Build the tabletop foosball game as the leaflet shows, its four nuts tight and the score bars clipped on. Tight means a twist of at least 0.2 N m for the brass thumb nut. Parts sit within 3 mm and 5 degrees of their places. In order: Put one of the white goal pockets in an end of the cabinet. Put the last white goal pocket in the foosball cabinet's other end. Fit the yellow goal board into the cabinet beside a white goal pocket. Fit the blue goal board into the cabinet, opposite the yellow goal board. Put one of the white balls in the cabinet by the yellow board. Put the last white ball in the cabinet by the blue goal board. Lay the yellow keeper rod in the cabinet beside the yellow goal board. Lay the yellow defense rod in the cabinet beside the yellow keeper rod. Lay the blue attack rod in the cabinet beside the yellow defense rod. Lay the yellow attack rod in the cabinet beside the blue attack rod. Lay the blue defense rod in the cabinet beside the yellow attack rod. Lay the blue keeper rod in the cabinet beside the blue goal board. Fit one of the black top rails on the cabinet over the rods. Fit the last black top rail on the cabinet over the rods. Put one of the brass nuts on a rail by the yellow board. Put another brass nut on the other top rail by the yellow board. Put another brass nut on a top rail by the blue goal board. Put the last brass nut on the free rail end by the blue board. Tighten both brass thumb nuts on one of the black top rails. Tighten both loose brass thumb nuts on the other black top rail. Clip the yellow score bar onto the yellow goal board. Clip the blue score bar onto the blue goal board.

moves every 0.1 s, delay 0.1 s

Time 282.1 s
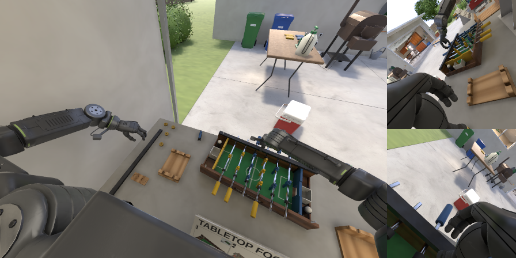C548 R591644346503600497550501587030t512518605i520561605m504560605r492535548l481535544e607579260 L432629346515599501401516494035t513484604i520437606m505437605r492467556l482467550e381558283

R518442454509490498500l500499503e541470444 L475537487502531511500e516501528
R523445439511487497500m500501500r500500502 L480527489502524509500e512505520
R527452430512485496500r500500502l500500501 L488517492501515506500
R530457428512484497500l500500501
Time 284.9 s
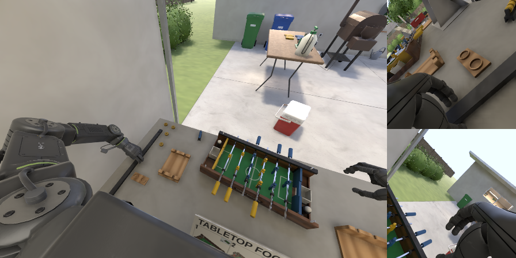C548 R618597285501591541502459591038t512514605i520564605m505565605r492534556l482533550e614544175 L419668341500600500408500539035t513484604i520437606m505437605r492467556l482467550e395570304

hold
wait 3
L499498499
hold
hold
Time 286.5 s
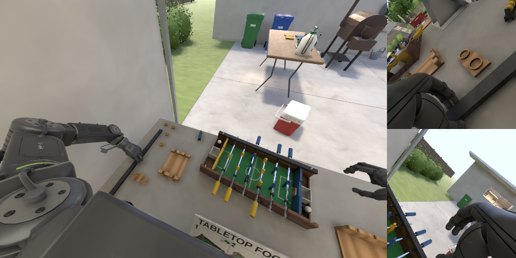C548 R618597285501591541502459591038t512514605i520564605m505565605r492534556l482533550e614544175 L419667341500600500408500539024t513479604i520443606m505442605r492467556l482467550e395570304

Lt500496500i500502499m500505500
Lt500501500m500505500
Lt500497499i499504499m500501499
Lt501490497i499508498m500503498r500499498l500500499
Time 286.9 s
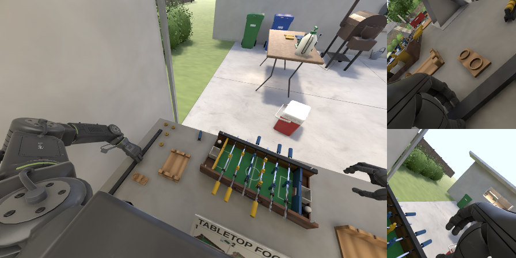C548 R618597285501591541502459591038t512514605i520564605m505565605r492534556l482533550e614544175 L419667341500600500408500539020t513479605i520446605m505446606r492467556l482467550e395570304

Lt501482495i499510498m500506497r500500497l500500498
Lt502481494i499510497m500508497
Li498510497r500500498l500500498
Lr500500498l500500498
L499498499r500500498
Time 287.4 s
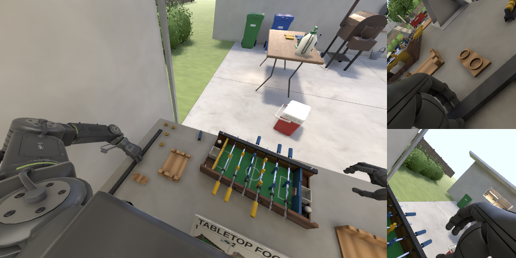C548 R618597285501591541502459591038t512514605i520564605m505565605r492534556l482533550e614544175 L419667341500600500408500539017t513477604i520447605m506447605r492466552l482467547e395570304

Lm499507497r500500498l500499498
L500496500
L501489500i499511497r499500498l500499498
L501476499
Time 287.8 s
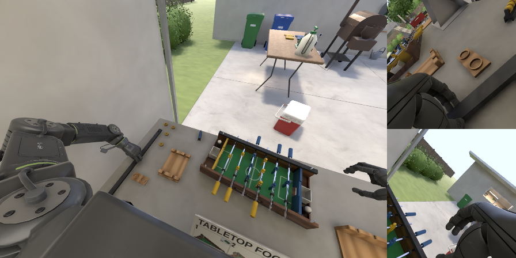C548 R618597285501591541502459591038t512514605i520564605m505565605r492534556l482533550e614544175 L419667341500600500408500539017t513477604i520447605m505447605r492466550l482466545e394569303

L509464496500497500500
L523456491500493500500r500499498l500499498
L542459485500488500500
L558468481500484500500
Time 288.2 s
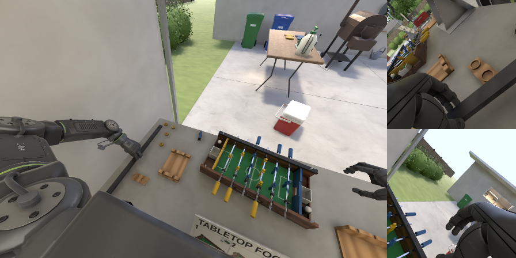C548 R618597285501591541502459591038t512514605i520564605m505565605r492534556l482533550e614544175 L423656340499600500406499535017t513477604i521448606m505447605r491466548l482465543e390564299

L569477478500481499500
L573482477500480499500r500499500
L574485475500479499500
L574487474500479499500
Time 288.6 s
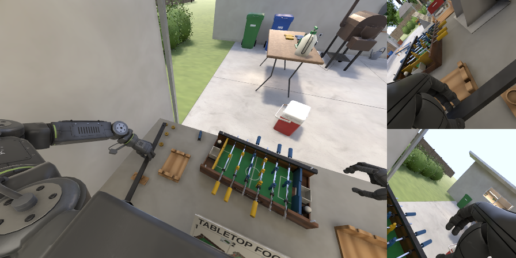C548 R618597285501591541502459591038t512514605i520564605m505565605r492534556l482533550e614544175 L444649333498600500401498516017t513477604i521448606m505447605r492465547l482465542e386560294

L574487473500479498500
L574487473500479498500e515504523
L574486473500479498500
L573486472500480498500
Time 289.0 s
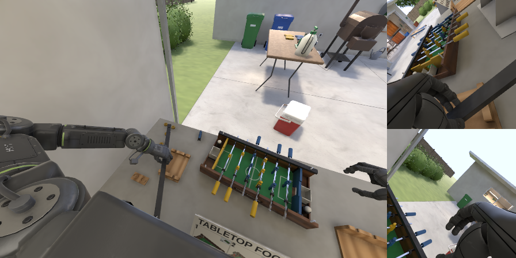C548 R618597285501591541502459591038t512514605i520564605m505565605r492534556l482533550e614544175 L467645325498600500400498492017t513477604i521448606m505447605r492465547l482465542e388561297

L573485472500480498500
L574484473501479498500
L574483474501478498500i497511496r500499499
L574484475501478498500
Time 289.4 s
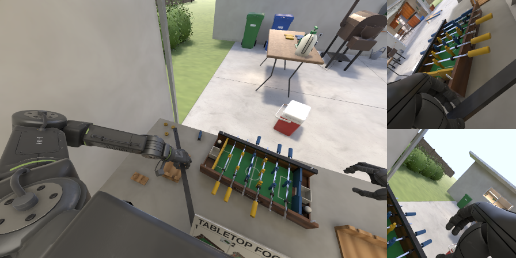C548 R618597285501591541502459591038t512514605i520564605m505565605r492534556l482533550e614544175 L490641316498600499404498470017t513477604i521448606m505447605r492465547l482465542e398566308

L574485476501478498500e573541536
L572487477501478498500m500505498e582539531
L572488477501478499500t500495499i500504499m500503500e591535525
L485502503500504500500t499507504i501499502m501499503r500502509l501503508e484493494
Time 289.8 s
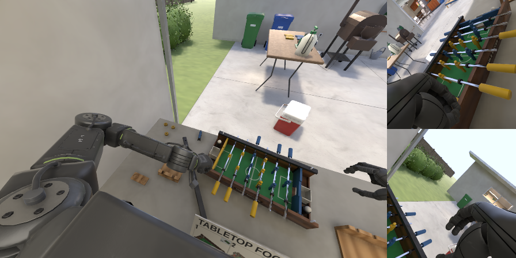C548 R618597285501591540502459591038t512514605i520564605m505565605r492534556l482533550e614544175 L514636309499600500415499448000t514463600i518456603m505454602r492464547l482465542e419579320

Lt499506504i501499502m501499503
Lt499503503i501501501m500501502
Lt500498501i500504500m500503501l500500502
Lt500496500m500504500
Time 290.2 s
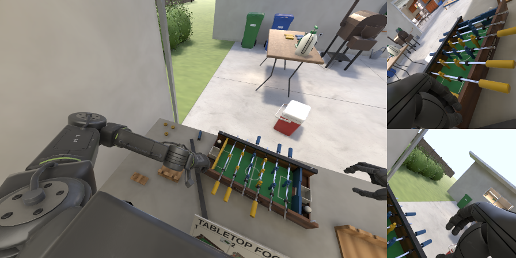C548 R617597285501591541502459591038t512514605i520564605m505565605r492534556l482533550e614544175 L508637311500600500412500453001t513468604i520455605m505455605r492466555l482468550e416578319

L501496501t500504500i500493500m500494500
L501482502t500511500i501487500m500488500
L498472508500503500500t500516500i501482500m500483500
L493474526500510500500t500514500i500486500m500487500
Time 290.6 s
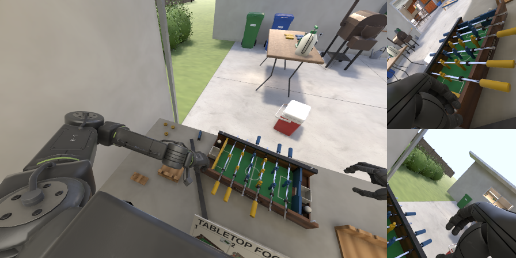C548 R617597285501591541502459591038t512514605i520564605m505565605r492534556l482533550e613544175 L507634311499600500411499454012t513473604i520449605m505448605r492466555l482467550e414576318

L489487545500517500500m500492500
L487509559500522500500
L487527562500522499500
L489539554500518499500
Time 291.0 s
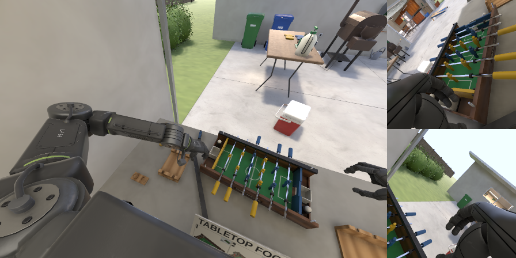C548 R618597285501591541502459591038t512514605i520564605m505565605r492534556l482533550e614544175 L505630323498600499405498468033t513484604i520438605m505438605r492466555l482467550e411568319

L491542541501513499500
L495539525501508499500e515507507
L497531513501505500500
L499519505
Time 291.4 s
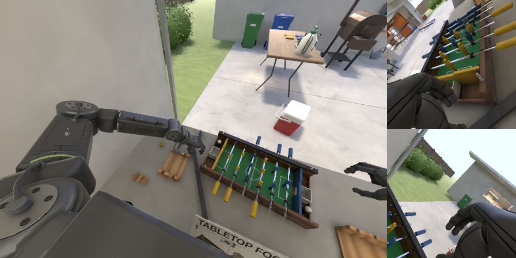C548 R618597285501591541502459591038t512514605i520564605m505565605r492534556l482533550e614544175 L503645338499600499401499486034t512484604i520438605m505438605r492466555l482467550e414568320

L499509501501501500500
hold
hold
hold
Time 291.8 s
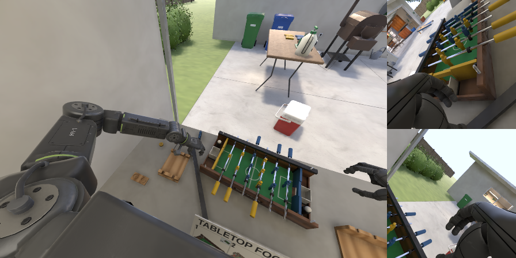C548 R618597285501591541502459591038t512514605i520564605m505565605r492534556l482533550e614544175 L503649339499600500401499487034t512484604i520438605m505438605r492466555l482467550e416570321

L499513499
L499527499500499500500
L499540498
L499544498
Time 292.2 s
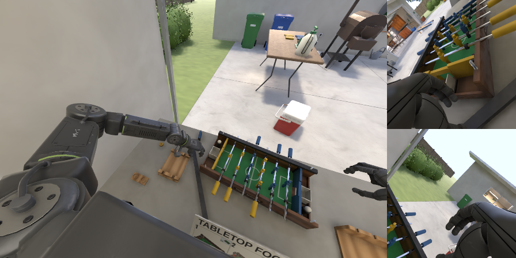C548 R618597285501591541502459591038t512514605i520564605m505565605r492534556l482533550e614544175 L502654339499600500401499487034t512484604i520438605m505438605r492466555l482467550e417572321

L498541499501499499500
L498534499
L498522500
hold
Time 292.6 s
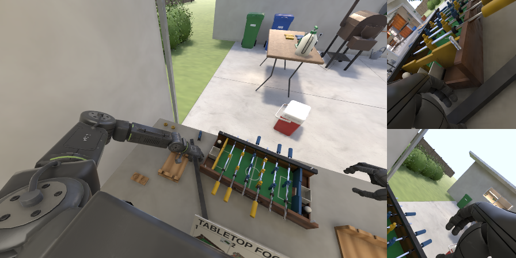C548 R618597285501591541502459591038t512514605i520564605m505565605r492534556l482533550e614544175 L502667339500600500401500486034t512484604i520438605m505438605r492466555l482467550e421579321

hold
L499500499500500500500
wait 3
L499498500t500495500i500504500m500505500
L499497499
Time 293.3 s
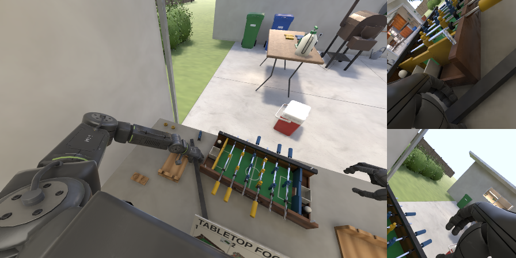C548 R618597285501591541502459591038t512514605i520564605m505565605r492534556l482533550e614544175 L502668339500600500401500486034t512484604i520438605m505438605r492466555l482467550e422580321

L499497499t500495500i500505500m500505500
Lt500496500i500505500m500505500
Lt500496500i500504500m500505500
Lt500496500i500505500m500505500
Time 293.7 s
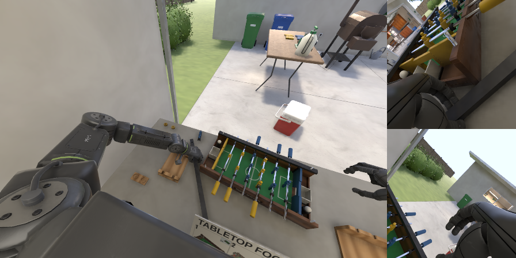C548 R618597285501591541502459591038t512514605i520564605m505565605r492534556l482533550e614544175 L502668339500600500401500486022t513478604i520444605m505444605r492466555l482467550e421580321

L499499499t500501500i500505500m500501500
Lt500499500i500501500m500501500
L499497499t501491498i499502499m500504498r500500499l500500499
L499495499t501483495i499505498m499507497r500500497l500500498
L499488500t502481494i499508497m499509496
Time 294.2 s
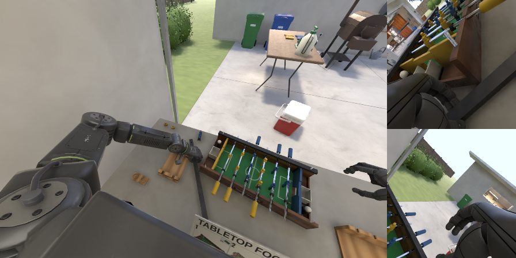C548 R618597285501591541502459591038t512514605i520564605m505565605r492534556l482533550e614544175 L502668339500600500401500486020t513478605i520446605m506446605r492466555l482467550e421580320

L498482503l501500498
L497481514i499509497m500510496r500500498l501499498
L495486526r500500498
L494492538r500500498l500500498
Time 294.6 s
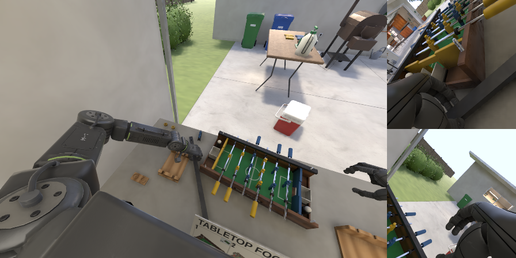C548 R617597285501591541502459591038t512514605i520564605m505565605r492534556l482533550e614544175 L502663340500600500401500486017t513476604i520446605m505447605r492466552l483467547e420577321

L493496543
L493502544m499509497r500500498l500500498
L492508540
L493516529
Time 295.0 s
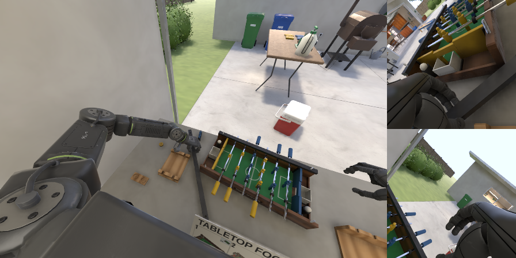C548 R618598285501591541502459591038t512514605i520564605m505565605r492534556l482533550e614544175 L500662353499600500401499486017t513476604i520446605m506447605r492466550l482467545e422577322

L495520517t501482494r500499498l500499499
L496516507
L498509501
hold
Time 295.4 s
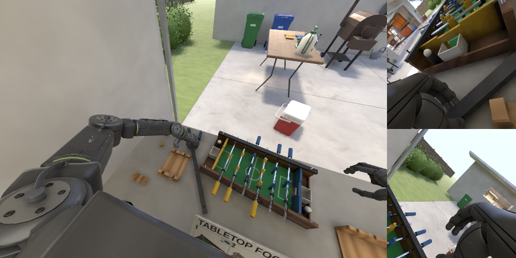C548 R617597285501591541502459591038t512514605i520564605m505565605r492534556l482533550e614544175 L498667361500600500401500486017t513476604i520446605m505447605r492465548l482466544e426583321

Lr499499499l500499499
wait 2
Lt500491498i499504499m500505498
Lt500499500i500500501m500501500r501501500l500501501
Lt500501500i500499500m500499500
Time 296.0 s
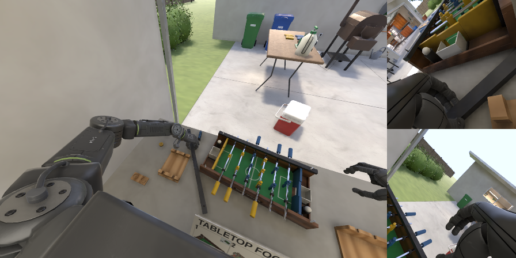C548 R617597285501591541502459591038t512514605i520564605m505565605r492534556l482533550e614544175 L498668361500600500401500486017t513476604i520446605m505447605r491464547l482465543e426584321

Lt500501500i500498500m500498500
Lt500502500m500498500
Lt500502500i500497500m500497500
Lt500506500i500494500m500493500r499500503l500500501
Lt500505500i500494500r500501503l500500503
Lr500501506l500501502
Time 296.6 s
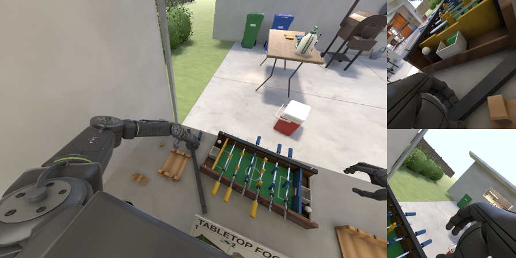C548 R617597285501591541502459591038t512514605i520564605m505565605r492534556l482533550e614544175 L498668361500600500401500486029t513482605i520440605m505440606r492465549l481466544e426584321

Ll501502503
Ll501501503
Lr500500502l500500501
L499492500l500500502e499492503
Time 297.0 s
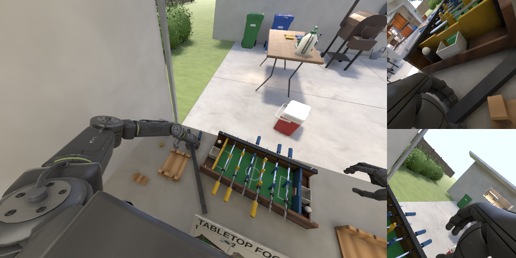C548 R617597285501591541502459591038t512514605i520564605m505565605r492534556l482533550e614544175 L498668361500600500401500486034t513484605i520438605m505438606r492466554l482467548e426584321

L499479499r500500502
L501470489
L503471471l500500501
L505480455500499500500
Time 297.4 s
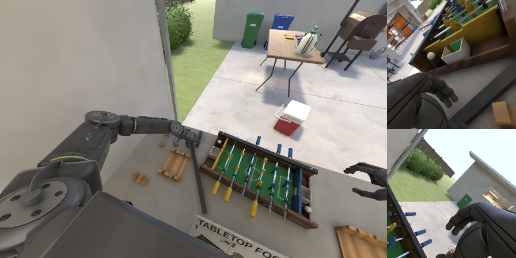C548 R617597285501591541502459591038t512514605i520564605m505565605r492534556l482533550e614544175 L498662359500600501401500486034t513484605i520438605m505438606r492466556l482468549e424579322

L506489446
L506494448499499500500
L505496456
L503497469
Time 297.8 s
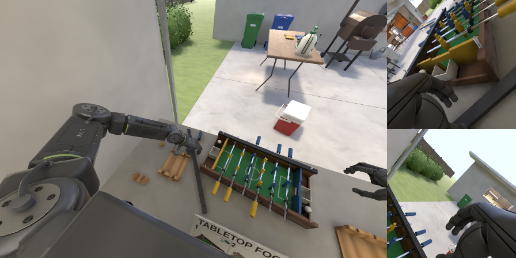C548 R617597285501591541502459591038t512514605i520564605m505565605r492534556l482533550e614544175 L500658344499600501401500485034t513484605i520438605m505438606r492466556l482468550e419572322

Le498500499
L500499492
hold
hold
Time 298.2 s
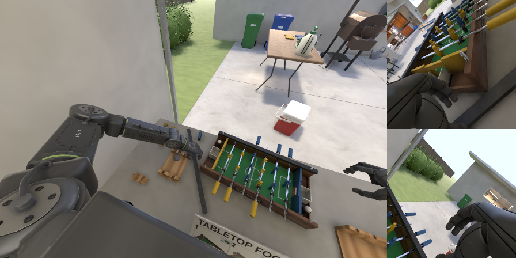C548 R618597285501591541502459591038t512514605i520564605m505565605r492534556l482533550e614544175 L501658338499600500401499485034t513484605i520438605m505438606r492466556l482468550e418573321

L500499499
L500501499
L502512499500499500500
L503524499
L503531499
